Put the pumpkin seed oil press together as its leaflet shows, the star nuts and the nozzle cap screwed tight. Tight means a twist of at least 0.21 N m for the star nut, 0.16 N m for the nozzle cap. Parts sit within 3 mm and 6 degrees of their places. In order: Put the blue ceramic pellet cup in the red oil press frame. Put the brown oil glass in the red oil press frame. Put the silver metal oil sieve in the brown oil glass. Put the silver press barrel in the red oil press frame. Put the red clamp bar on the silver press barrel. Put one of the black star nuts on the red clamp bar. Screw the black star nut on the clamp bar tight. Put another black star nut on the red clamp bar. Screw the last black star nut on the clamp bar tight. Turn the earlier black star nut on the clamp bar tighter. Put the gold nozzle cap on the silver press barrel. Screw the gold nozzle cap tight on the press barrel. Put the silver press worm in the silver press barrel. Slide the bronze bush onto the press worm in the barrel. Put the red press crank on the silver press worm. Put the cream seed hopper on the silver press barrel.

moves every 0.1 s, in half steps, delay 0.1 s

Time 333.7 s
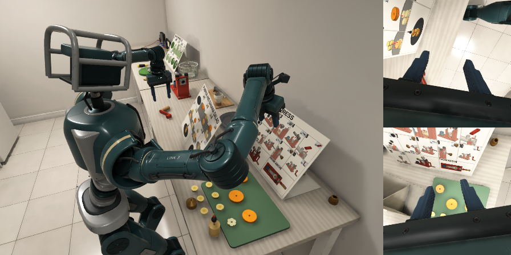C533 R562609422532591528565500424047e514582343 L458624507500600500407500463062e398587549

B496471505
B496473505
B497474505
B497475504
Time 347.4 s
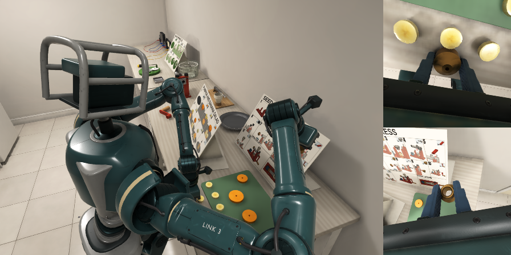C533 R577608390551574544565500424022e533592297 L491692403500600500531500405044e477594464

hold
L500500500500500500493
L500500500500500500504
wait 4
L499490498
L499482498
L500472500
L501464502
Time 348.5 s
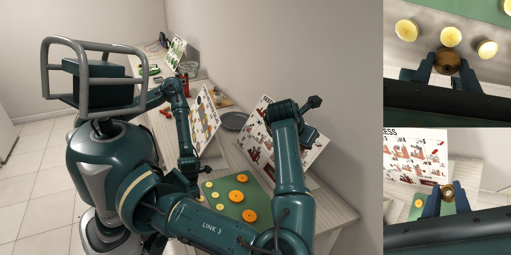C533 R577608390551574544565500424022e533592297 L491691403500600500531500405044e477593464

L500468500
L499478498
L499488498
hold
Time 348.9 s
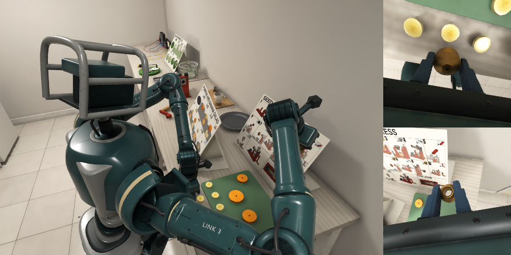C533 R577608390551574544565500424022e533592297 L491684403500600500531500405044e475589465

hold
hold
L498480504
L496458511
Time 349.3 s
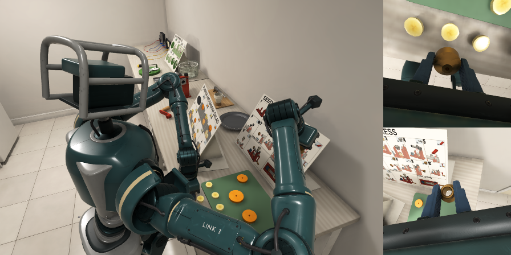C533 R577608390551574544565500424022e533592297 L491683403500600500531500405044e475589466

L493436520498498501500e469462528
L492422526498496504500
L492424536498494504500
L490432547498490507500
